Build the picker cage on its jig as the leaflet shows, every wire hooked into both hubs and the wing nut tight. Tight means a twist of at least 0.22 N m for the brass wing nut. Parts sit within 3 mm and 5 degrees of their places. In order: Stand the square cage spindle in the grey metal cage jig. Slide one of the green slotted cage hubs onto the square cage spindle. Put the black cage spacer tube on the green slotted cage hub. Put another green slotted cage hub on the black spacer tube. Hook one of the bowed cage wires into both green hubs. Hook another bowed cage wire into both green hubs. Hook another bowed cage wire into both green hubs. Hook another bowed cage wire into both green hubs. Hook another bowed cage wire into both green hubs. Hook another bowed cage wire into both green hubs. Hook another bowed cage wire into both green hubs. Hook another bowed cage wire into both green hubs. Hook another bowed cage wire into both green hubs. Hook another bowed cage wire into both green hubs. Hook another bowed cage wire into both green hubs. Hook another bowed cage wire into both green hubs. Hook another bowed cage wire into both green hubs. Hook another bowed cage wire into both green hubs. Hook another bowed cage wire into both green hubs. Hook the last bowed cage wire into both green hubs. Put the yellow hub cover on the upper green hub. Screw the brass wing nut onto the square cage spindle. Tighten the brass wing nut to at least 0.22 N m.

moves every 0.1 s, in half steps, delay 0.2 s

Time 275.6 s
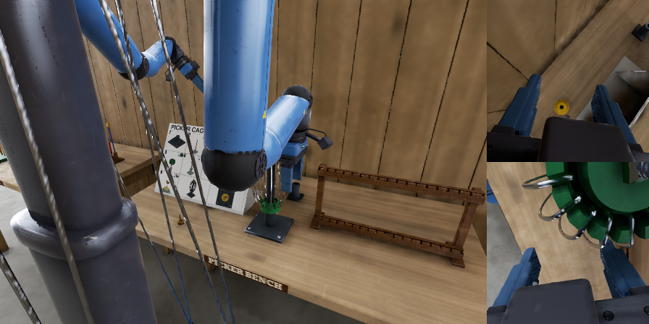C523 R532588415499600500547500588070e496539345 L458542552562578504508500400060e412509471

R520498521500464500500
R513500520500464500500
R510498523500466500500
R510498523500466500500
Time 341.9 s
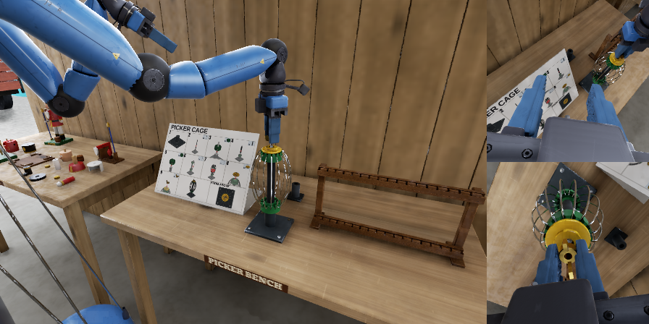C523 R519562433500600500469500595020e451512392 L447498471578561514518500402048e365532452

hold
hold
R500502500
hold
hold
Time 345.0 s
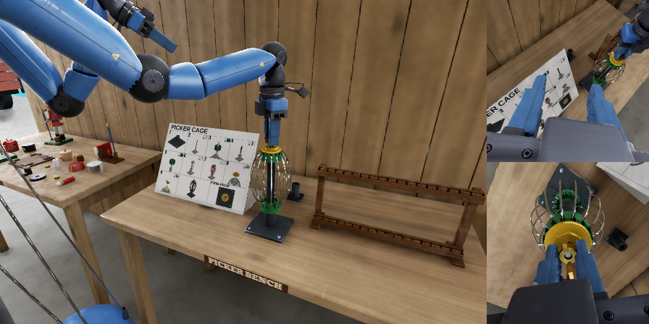C523 R519564433500600500469500595020e450512392 L447498471578561514518500402048e365532452

hold
R500504500
hold
hold
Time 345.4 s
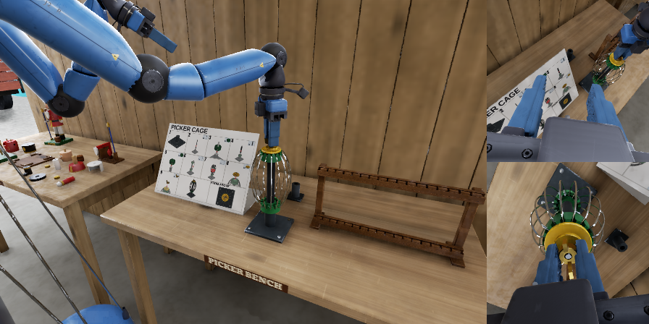C523 R519564433500600500469500595020e450512392 L447498471578561514518500402048e365532452

R500504500500522500505
R500504500500548500500
R501504498500572500500
R501504498500590500500
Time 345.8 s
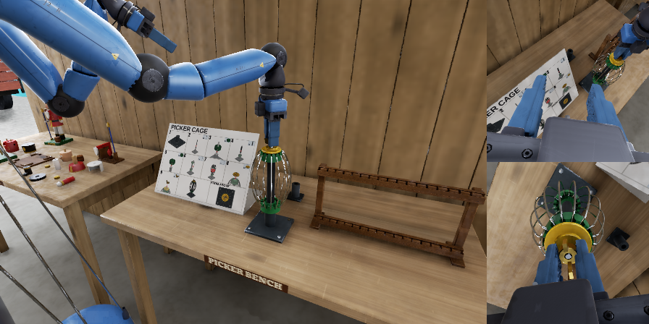C523 R519564433500600500476500597020e450512392 L447498471578561514518500402048e365533452

R500504500502600501500
R500502500502602501500
R500504500500602500500
R502504501500602500500
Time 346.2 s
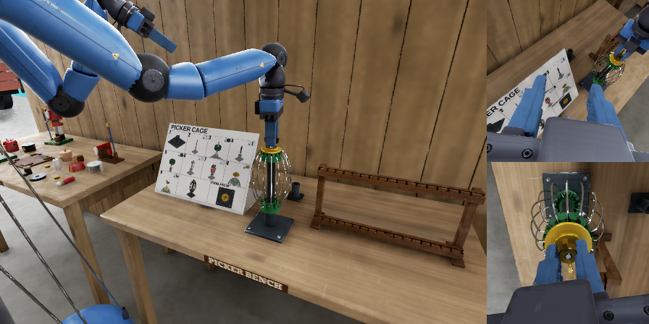C523 R519564433500600500539500592020e450512392 L447498471578561514518500402048e365533452

R500504500500602500500
R499504502502602501500
R499504502502600501500
R500504500500600500500
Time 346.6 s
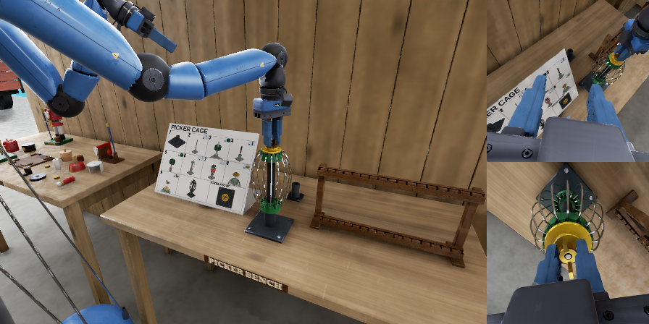C523 R519564433500600500592500538020e451512392 L447498471578561514518500402048e365532452

R500504500500602500500
R500502500500602500500
R500502500500602500500
R502502501500600500500
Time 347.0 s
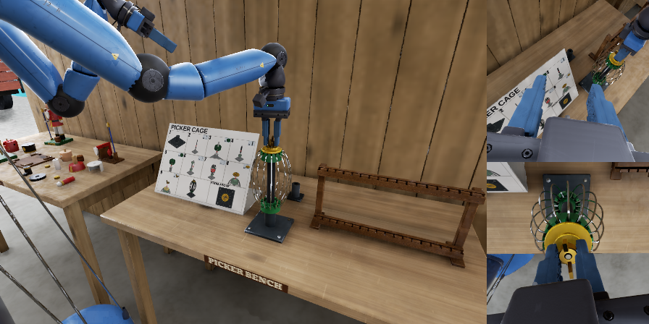C523 R519564433500600500593500463020e450512392 L447498471578561514518500402048e365532452

R501502503502600501500
R499502502502600501500
R500502500500600500500
R500502500500600500500
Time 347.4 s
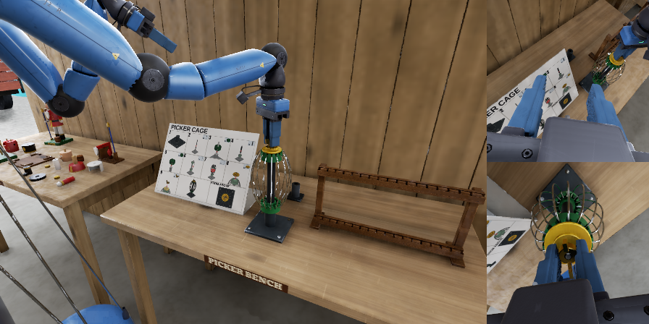C523 R519564433500600500540500408020e450512392 L447498471578561514518500402048e365532452

R500502500500600500500
R500502500500602500500
R500502500502602501500
R500502500502600501500
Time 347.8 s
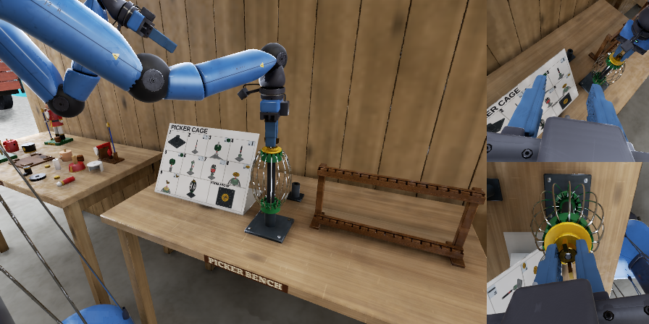C523 R519564433500600500465500406020e450512392 L447498471578561514518500402048e365532452

R500500500500600500500
R500500500500600500500
R500500500500600500500
R500500500500602500500
